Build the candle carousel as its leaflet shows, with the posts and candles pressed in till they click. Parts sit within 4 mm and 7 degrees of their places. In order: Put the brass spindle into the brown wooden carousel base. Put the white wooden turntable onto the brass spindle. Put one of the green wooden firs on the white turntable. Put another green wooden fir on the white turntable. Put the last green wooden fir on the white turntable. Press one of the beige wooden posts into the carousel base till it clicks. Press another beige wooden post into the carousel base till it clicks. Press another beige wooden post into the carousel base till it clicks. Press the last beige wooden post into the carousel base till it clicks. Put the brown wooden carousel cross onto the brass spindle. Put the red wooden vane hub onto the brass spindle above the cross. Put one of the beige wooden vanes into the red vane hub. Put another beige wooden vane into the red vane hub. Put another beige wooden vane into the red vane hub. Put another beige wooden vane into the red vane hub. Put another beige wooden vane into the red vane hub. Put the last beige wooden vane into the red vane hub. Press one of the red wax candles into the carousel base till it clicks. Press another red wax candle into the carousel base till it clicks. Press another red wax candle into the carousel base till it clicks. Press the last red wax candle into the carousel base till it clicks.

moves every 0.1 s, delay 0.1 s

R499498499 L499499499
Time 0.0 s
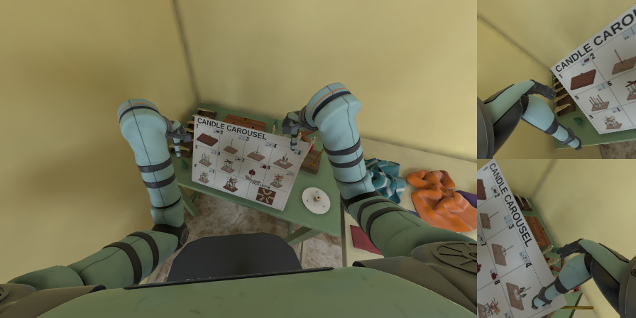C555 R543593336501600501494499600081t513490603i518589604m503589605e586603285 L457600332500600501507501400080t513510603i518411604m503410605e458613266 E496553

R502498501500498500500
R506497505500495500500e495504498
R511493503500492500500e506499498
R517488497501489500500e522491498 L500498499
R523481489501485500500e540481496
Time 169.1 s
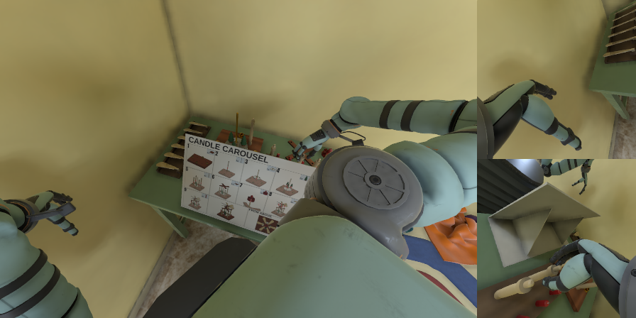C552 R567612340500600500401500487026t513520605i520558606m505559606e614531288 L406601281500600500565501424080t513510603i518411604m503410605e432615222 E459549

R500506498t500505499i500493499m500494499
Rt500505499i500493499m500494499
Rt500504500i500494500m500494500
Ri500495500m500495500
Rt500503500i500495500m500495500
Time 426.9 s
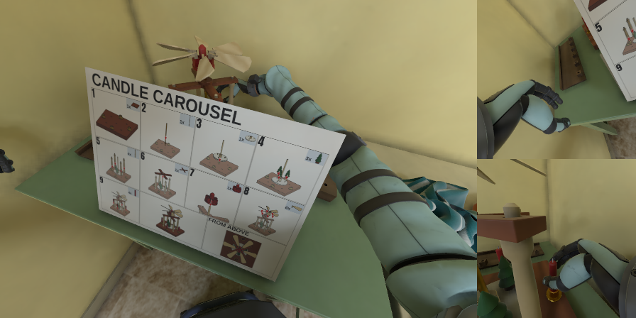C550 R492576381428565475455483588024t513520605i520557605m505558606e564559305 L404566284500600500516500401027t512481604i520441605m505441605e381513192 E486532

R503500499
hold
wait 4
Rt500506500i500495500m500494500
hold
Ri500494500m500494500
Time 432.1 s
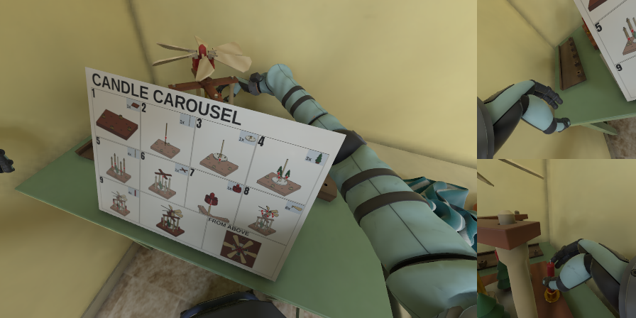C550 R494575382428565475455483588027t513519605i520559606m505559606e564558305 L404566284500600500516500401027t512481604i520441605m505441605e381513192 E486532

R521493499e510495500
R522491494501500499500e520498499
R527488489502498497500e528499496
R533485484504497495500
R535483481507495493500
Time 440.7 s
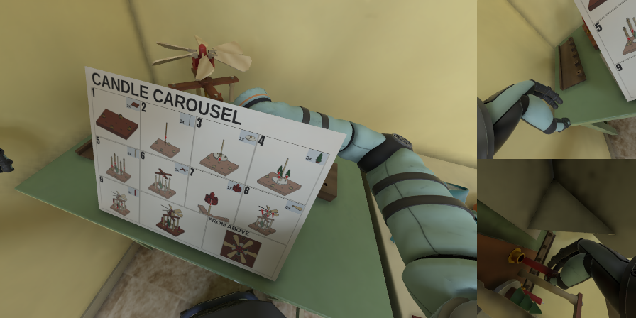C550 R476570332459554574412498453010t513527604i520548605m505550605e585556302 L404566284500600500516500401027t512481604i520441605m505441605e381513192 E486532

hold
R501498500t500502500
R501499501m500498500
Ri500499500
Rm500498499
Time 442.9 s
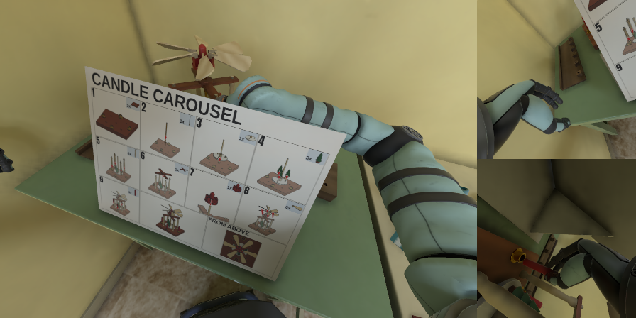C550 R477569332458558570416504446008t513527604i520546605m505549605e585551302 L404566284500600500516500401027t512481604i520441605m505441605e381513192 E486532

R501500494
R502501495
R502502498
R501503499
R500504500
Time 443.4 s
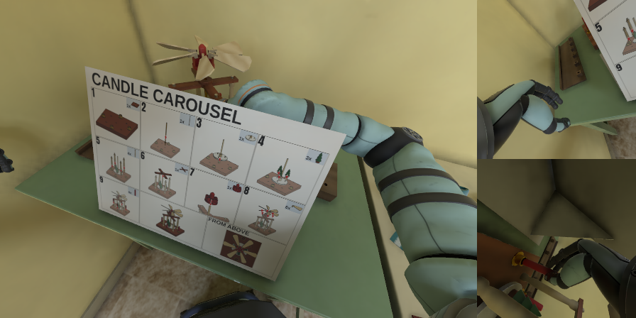C550 R478571330458558570416503446008t513527604i520546605m505549605e586552302 L404566284500600500516500401027t512481604i520441605m505441605e381513192 E486532

R500504500
R501503500
R501502500
hold
hold
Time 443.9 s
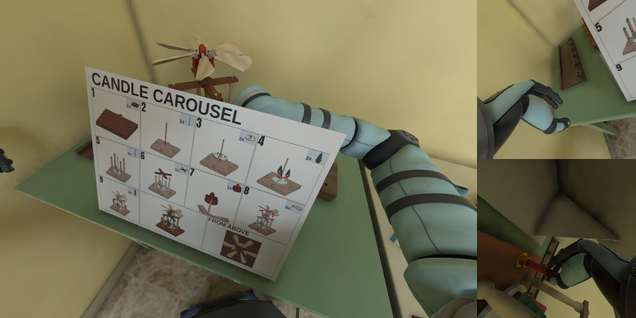C550 R477573331458558570416503446008t513527604i520546605m505549605e585554302 L404566284500600500516500401027t512481604i520441605m505441605e381513192 E486532

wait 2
R500499499
R499501500
R500502500
R500501500
R500500500t500501500m500499500
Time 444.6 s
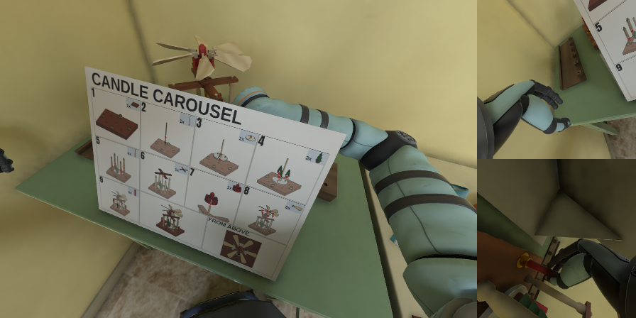C550 R477574331458558570416504446008t513527604i520546605m505549605e585554302 L404566284500600500516500401027t512481604i520441605m505441605e381513192 E486532

Rt500499500i500501500m500501500
Rt500498500i500502500m500502500
Rt500498500i500503500m500502500
Rt500497500i500503500m500503500
Rt500494500i500510500m500507500
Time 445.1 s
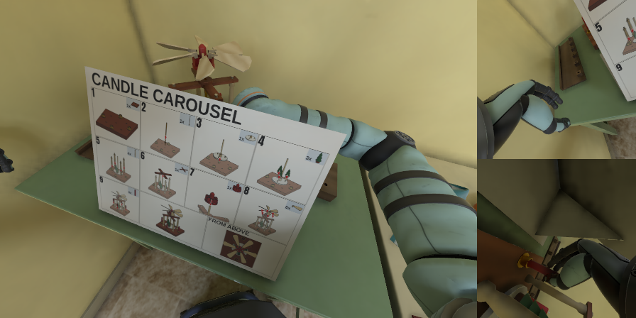C550 R477574331458558570416503446012t513525604i520548605m505551606e585555302 L404566284500600500516500401027t512481604i520441605m505441605e381513192 E486532

Rt500496500
Rt500498500
hold
R501499499
R501501501
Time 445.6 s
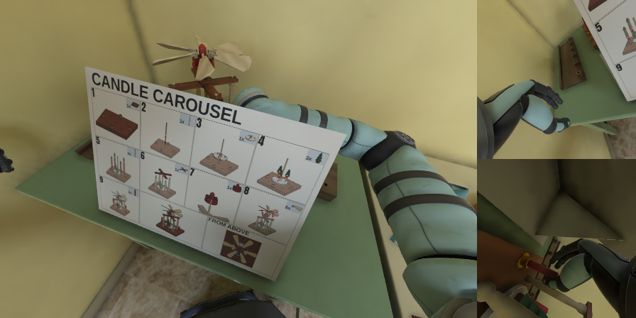C550 R477574331458558570416503446024t513521604i520557605m505558606e585555302 L404566284500600500516500401027t512481604i520441605m505441605e381513192 E486532

R500503502
R499503502
R499503502
hold
hold
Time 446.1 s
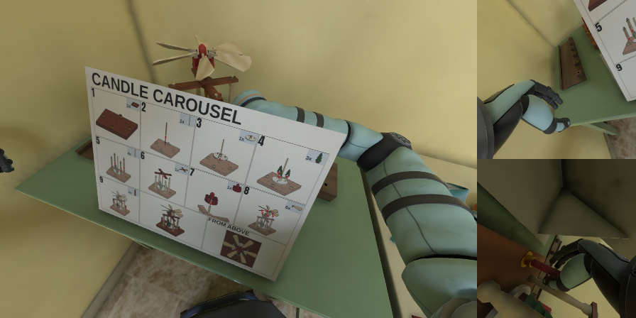C550 R476577333458558570416503446024t513521604i520557605m505558606e584556302 L404566284500600500516500401027t512481604i520441605m505441605e381513192 E486532

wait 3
R502499499
Rt500503500i500497500m500497500
R502498499t500505500i500495500m500494500
Ri500495500
Rt500504500i500495500m500494500
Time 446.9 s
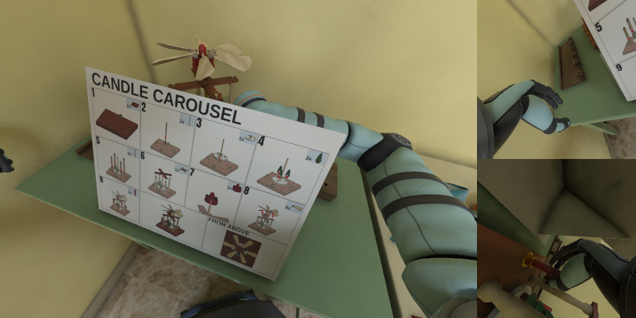C550 R476577333458558570416503446021t513522604i520556605m505556606e584556302 L404566284500600500516500401027t512481604i520441605m505441605e381513192 E486532

Rt500504500i500495500m500494500
Ri500494500m500494500
Rt500499500
Rt500504499i499498499m500498498
Rt501509498i499498499m500498498
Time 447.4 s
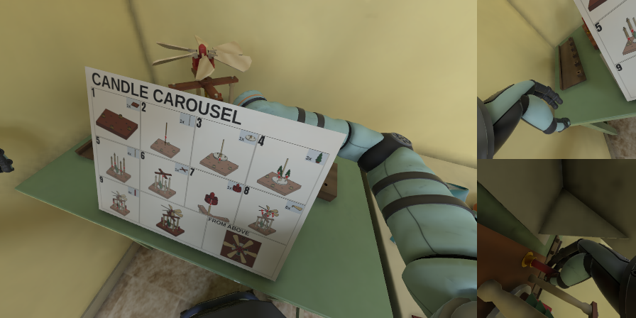C550 R477577333458558570416503446010t513525605i521549606m505548606e584556302 L404566284500600500516500401027t512481604i520441605m505441605e381513192 E486532

Ri499499499
Rt500509498i499497499m500497499
Ri499496499m500496499
R501499499t500507498m500495498
R501500499
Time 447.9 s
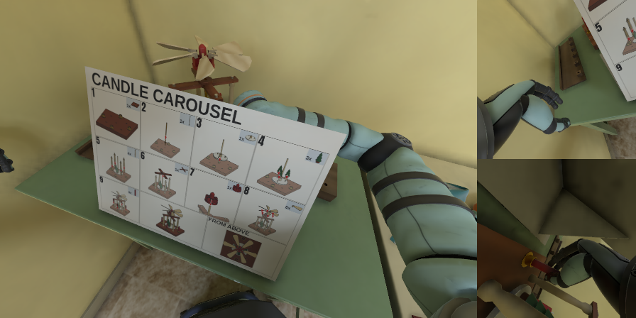C550 R477577333458558570416503446009t513528605i520549606m505549606e584556302 L404566284500600500516500401027t512481604i520441605m505441605e381513192 E486532

R501502499
R501503499
R501503500
R501504500
hold
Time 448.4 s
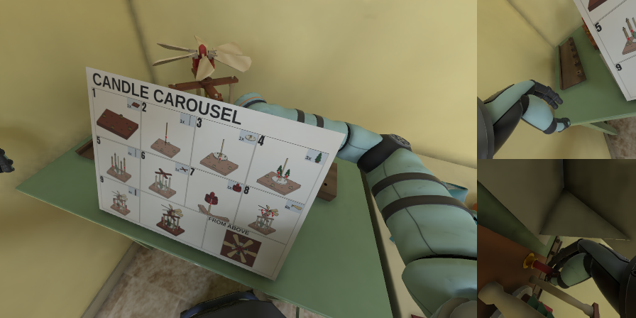C550 R477578333458558570416503446009t511527605i520549606m506548606e584557302 L404566285500600500516500401027t512481604i520441605m505441605e381513192 E486532

hold
Rt504508498
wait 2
R501498500
R501494500t503507498m499497499
R501491500i500497499
R501490499
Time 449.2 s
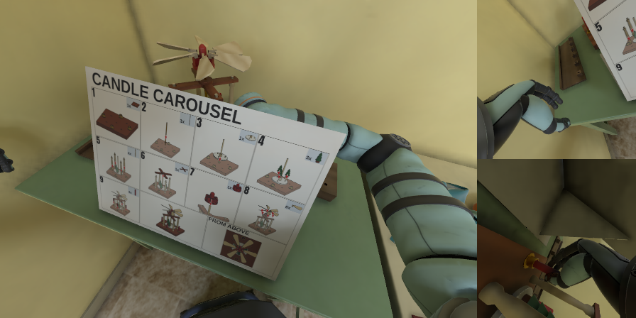C550 R477577333458559569416503446009t513527605i520549606m506549606e584556302 L404566284500600500516500401027t512481604i520441605m505441605e381513192 E486532

R501492498t499506499
Rt498505499
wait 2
Rt498504499i499497499m500497499
Rt499501500i500499500m500499500
Rt500499500i500501500m500501500
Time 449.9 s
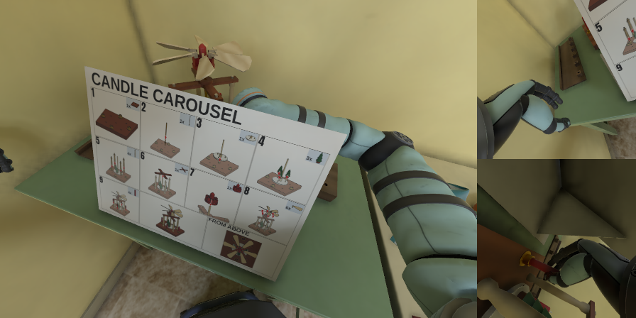C550 R477575332458558570416504446009t515527605i521550606m505549606e584555302 L404566284500600500516500401027t512481604i520441605m505441605e381513191 E486532

Rt500499500i500501500m500501500
Rt500498500i500502500m500502500
Rt500497500i500503500m500503500
Rt500495499i500507499m500507499
Rt499492499i499509499m500510499
Rt498494499
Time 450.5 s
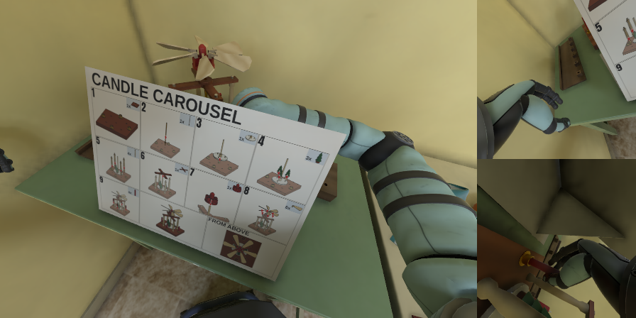C550 R477575332458558570416503446016t515524605i521553606m505552606e584555302 L404566284500600500516500401027t512481604i520441605m505441605e381513192 E486532

Rt498497500
Ri500501500m500501500
hold
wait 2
R506498491
R511499484
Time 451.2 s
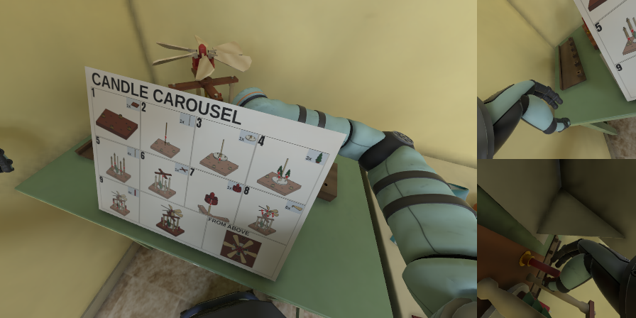C550 R477575332458558570416503446030t513518604i520561605m505561605e584555302 L404566284500600500516500401027t512481604i520441605m505441605e381513192 E486532

R513501484499501500500
R512504486497501500500
R511505489494501500500
R512504493491502500500
R515501495488505500500
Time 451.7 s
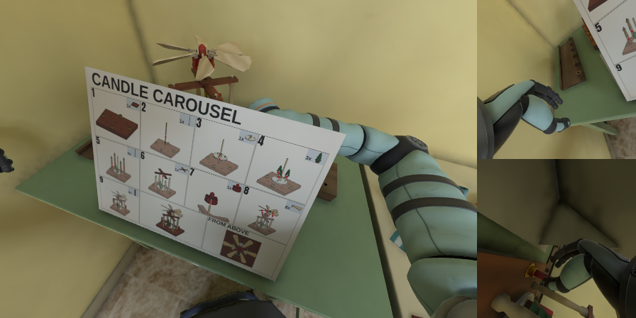C550 R482577325459562567415501448030t513518604i520561605m505561605e591555300 L404566284500600500516500401027t512481604i520441605m505441605e381513192 E486532

R519499496486507500500
R523497498484508500500
R525495500484509500500
R527492501485510500500
R529489501485511501500
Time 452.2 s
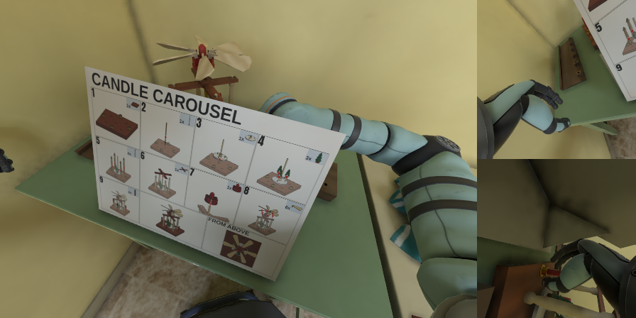C550 R493577324467578554409488461030t513518604i520561605m505561605e599551296 L404566284500600500516500401027t512481604i520441605m505441605e381513192 E486532

R531486502486513501500
R533485503487513501500
R534484504487514501500
R535484505488514501500
R535484505489514502500
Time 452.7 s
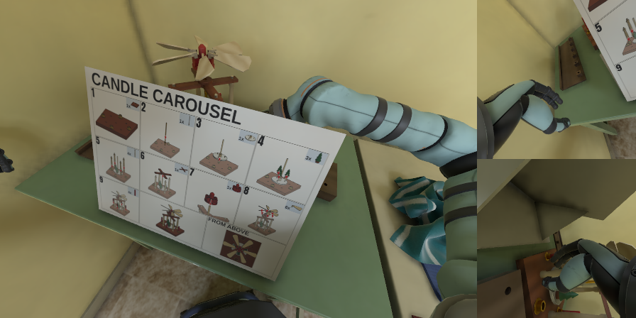C550 R511571325476589538403479489030t513518604i520561605m505561605e612542287 L404566284500600500516500401027t512481604i520441605m505441605e381513192 E486532

R535483505489515502500
R535483506489515502500
R534485507489515503500
R532485506489515503500
R529485505490515503500
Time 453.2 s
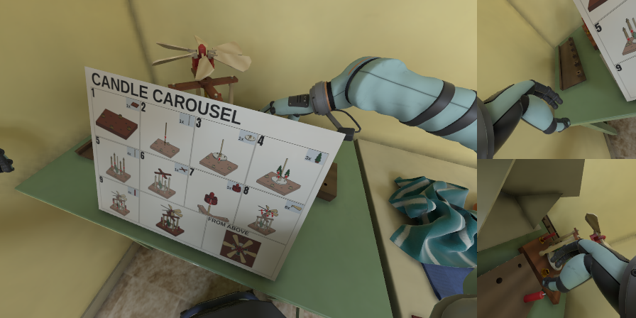C550 R528564328481595526405476518030t513518604i520561605m505561605e622533274 L404566284500600500516500401027t512481604i520441605m505441605e381513192 E486532

R527486506490515503500
R525488507490515504500
R522490507490515504500
R518492506489515504500
R514494506489514505500
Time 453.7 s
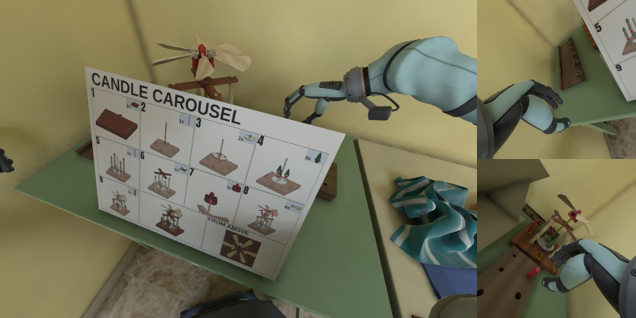C550 R545557332479597510418476552030t513518604i520561605m505561605e626527265 L404566285500600500516500401027t512481604i520441605m505441605e381513192 E486532

R510496506490514505500
R504499506489514505500
R498502505489514505500
R493505505489513506500
R489508505489513506500
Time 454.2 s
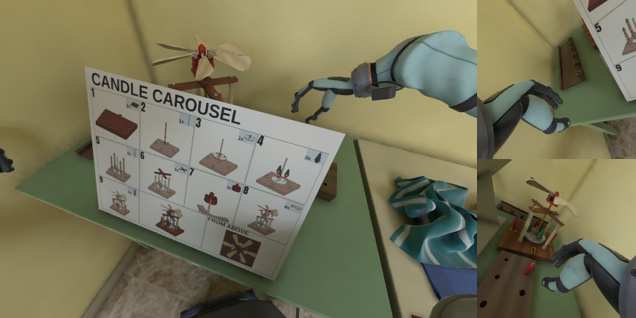C550 R548556335470595496438483576030t513518604i520561605m505561605e626527265 L404566285500600500516500401027t512481604i520441605m505441605e381513192 E486532

R485512505488513506500e493506515
R481514504488512507500
R479517504490510507500
R480519503492509506500
R485517502494507504500
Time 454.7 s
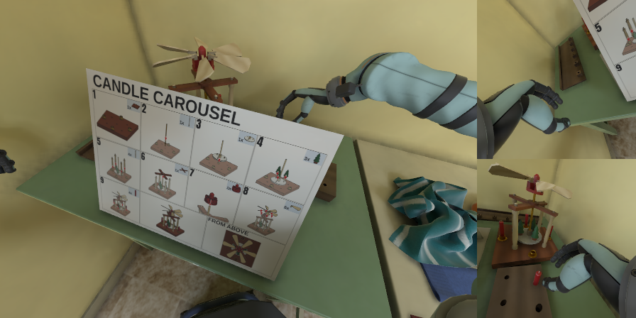C550 R539564338456588484458496591030t513518604i520561605m505561605e622531273 L403567285500600500516500401027t512481604i520441605m505441605e380514192 E486532

R490514501496504503500
R495507499
R499501499
hold
hold
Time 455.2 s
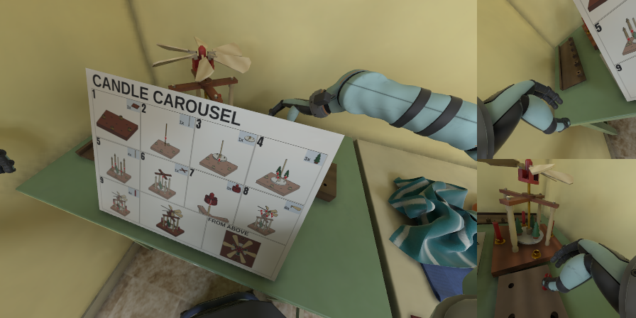C550 R534571339451585481465500594030t513518604i520561605m505561605e620534277 L404567285500600500516500401027t512481604i520441605m505441605e380514192 E486532

hold
R498506498
R496514498
R498518499
R500520499t500503500i500498500m500497500
R500517499t500505500i500495500m500495500
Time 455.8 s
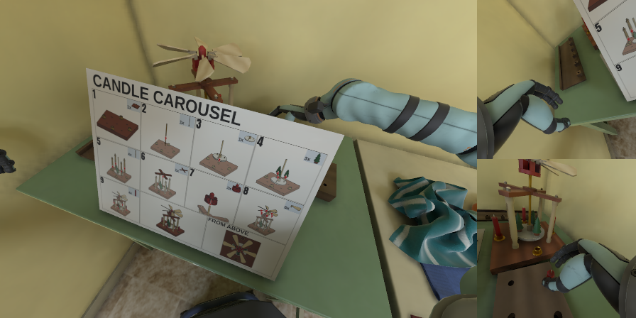C550 R533575339451585481465500594030t513518604i520561605m505561605e620536277 L403567285500600500516500401027t512481604i520441605m505441605e380514192 E486532

R500512500m500495500
R500505500t500504500i500495500m501495500
R500500499t500504500i500495500m501495500
Ri500495500m500494500
Rt500504500i500495500m500494500
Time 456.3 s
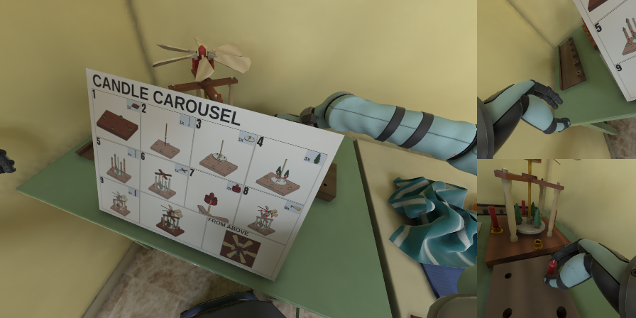C550 R533582339451585481465500594017t513524604i520554605m506554606e620539278 L404567285500600500516500401027t512481604i520441605m505441605e380514192 E486532

Rt500504500i500495500m500494500
Rt500504500i500495500m500494499
Rt500499500i500494500m500499499
Rt500503499i499499500m500497499
Rt500504499i499500499
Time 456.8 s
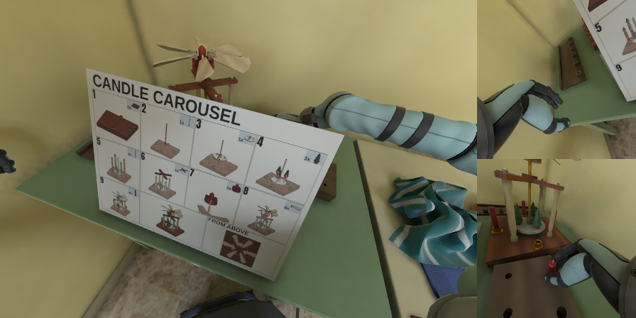C550 R533582339451585481465500594010t513526605i521548606m506548606e620539278 L403567285500600500516500401027t512481604i520441605m505441605e380514192 E486532

Rt500505499
hold
Rm499498499
hold
R499499499
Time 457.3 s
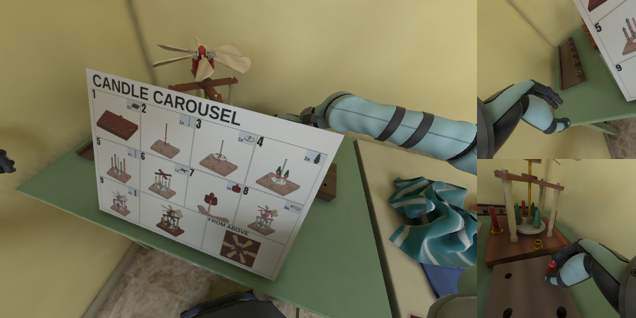C550 R533582339451585481465500594009t513526605i520549605m506547606e620539278 L404567285500600500516500401027t512481604i520441605m505441605e380514192 E486532

hold
hold
hold
R500490498
R500481498
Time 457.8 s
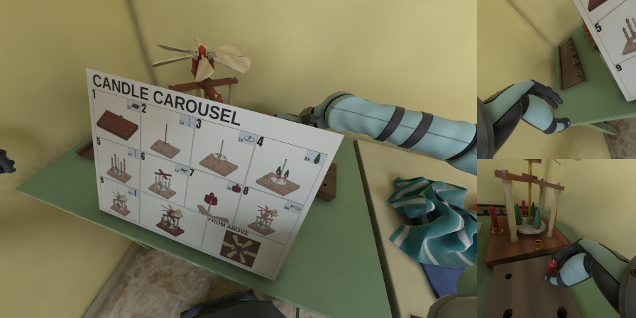C550 R532582339451585481465500594009t513526605i520549605m505547606e620539278 L403567285500600500516500401027t512481604i520441605m505441605e380514192 E486532

R500475498
R500474499
R497480500
R493487502
R485489505500500499500
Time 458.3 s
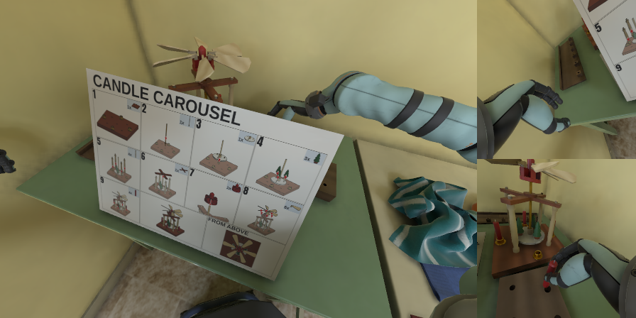C550 R531571339451585481465500594009t513526605i520549605m505547606e620536278 L403567285500600500516500401027t512481604i520441605m505441605e380514192 E486532

R477489508501500497500e481500521
R468490513502501496500
R462493516502503496500
R464497516502504497500
R470500514502504498500
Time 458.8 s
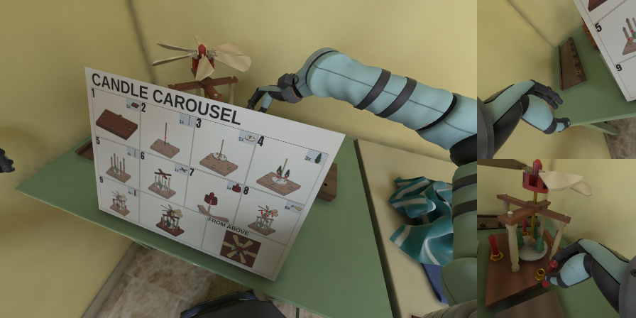C550 R516567346456588484467501594009t513527605i520549605m505547606e608536289 L404566285500600500516500401027t512481604i520441605m505441605e381513192 E486532

R480504510502504498500
R488507505
R495505502
hold
hold
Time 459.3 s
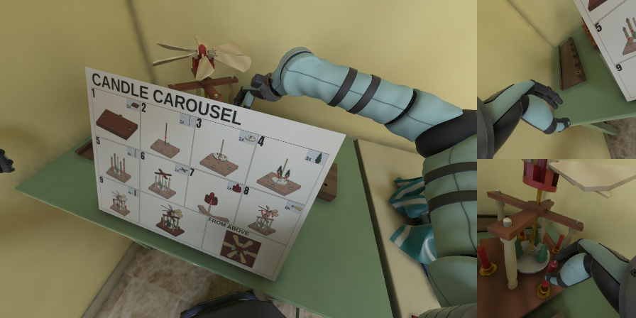C550 R508570351457589487471500596009t513527605i520549605m505547606e598537296 L404566284500600500516500401027t512481604i520441605m505441605e381513192 E486532

hold
hold
R502501499
R503503500
R503504501
R503504500
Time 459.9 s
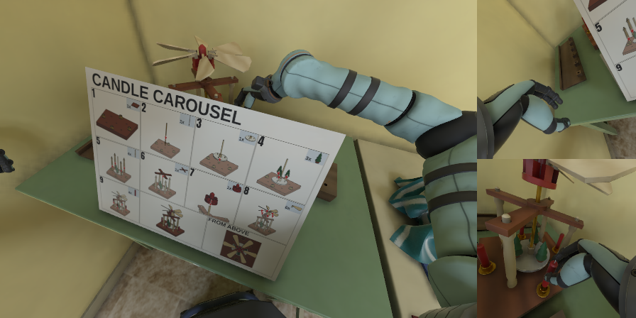C550 R508570351457589487471500596009t513527605i520549605m505547606e599538296 L404566285500600500516500401027t512481604i520441605m505441605e381513192 E486532

R502502499
hold
hold
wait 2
R500500499
R499502498
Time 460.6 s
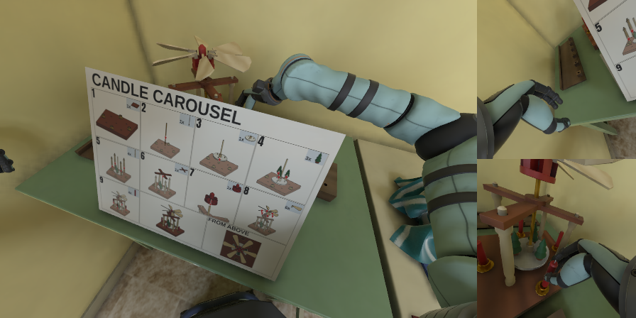C550 R509572351457589487471500596009t513527605i520549605m505547606e599539296 L404566284500600500516500401027t512481604i520441605m505441605e381513192 E486532

R500503498
R500503499
R501503499
R501503499
R500503499
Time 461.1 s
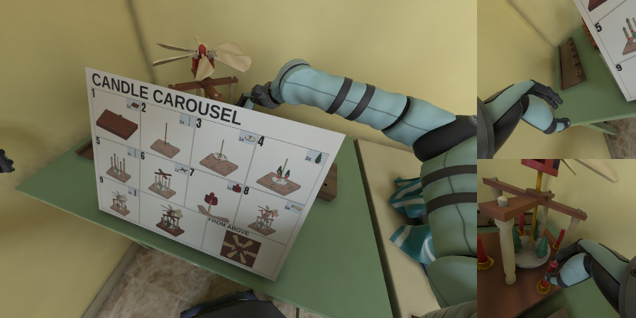C550 R508575351457589487471500596009t513527605i520549605m505547606e599540296 L404566284500600500516500401027t512481604i520441605m505441605e381513192 E486532

R500503499
hold
hold
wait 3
R500499498t499507498i500497499m500497499
R500500498t499508497
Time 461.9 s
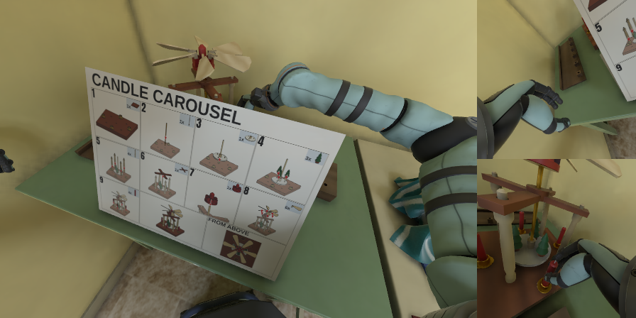C550 R508576351457589487471500596009t513527605i520549605m505547606e599540296 L404566284500600500516500401027t512481604i520441605m505441605e381513192 E486532

R501501498m500496498
R501502499t500507498i499497499
R501503499
R501504499
hold
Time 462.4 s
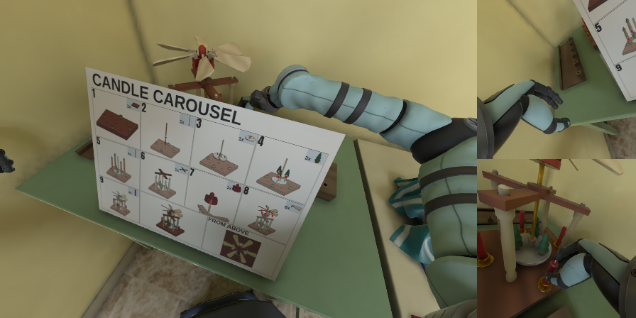C550 R508577351457589487471500596008t512527604i520548605m505547606e599541296 L404566285500600500516500401027t512481604i520441605m505441605e381513192 E486532

R500503500
R500502500
hold
hold
R500498499
R500494499t500507498m500497499
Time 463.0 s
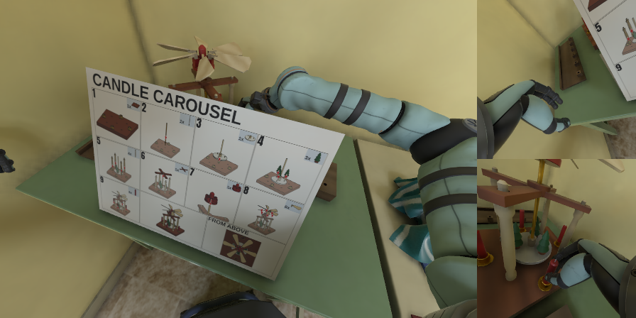C550 R508578351457589487471500596008t513527604i520548605m505547605e599542296 L404566285500600500516500401027t512481604i520441605m505441605e381514192 E486532

R500492500
R500491499t500506499
R500492499
hold
R500496499t502507498m500498499
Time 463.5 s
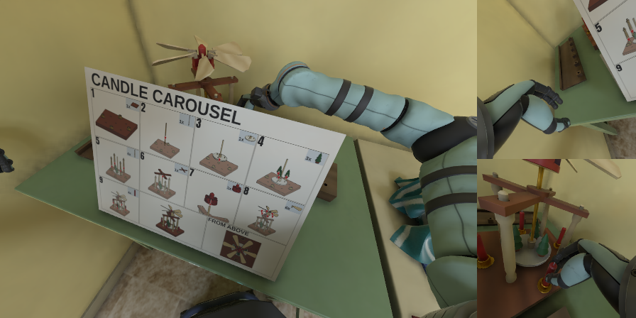C550 R508576351457589487471500596008t511526605i520548605m505547605e599540296 L404566284500600500516500401027t512481604i520441605m505441605e381513192 E486532

Rt503507498
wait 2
Rt501503499i500499500m500499500
Rt499500500i500499500m500499500
Rt500499500i500501500m500501500
Rt500499500i500502500m500502500
Rt500498500i500503500m500503500
Rt500497500i500504500m500503500
